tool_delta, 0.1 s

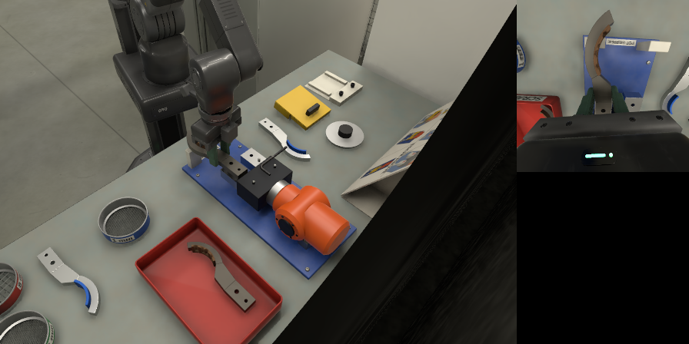R -78 631 589, 0 100 0, 60 0 80, 30. Base. Camera 723, 1 76 65, 100 -2 0

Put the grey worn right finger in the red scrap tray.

R500500495500500501492 B500500500
